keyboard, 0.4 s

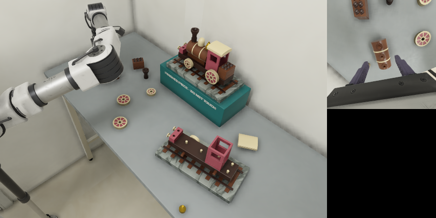R -255 703 932, 0 100 0, 41 0 -91, 73. Base. Camera 813, 0 74 67, 100 0 0

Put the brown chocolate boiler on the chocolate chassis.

> a1 f55 s3 q1
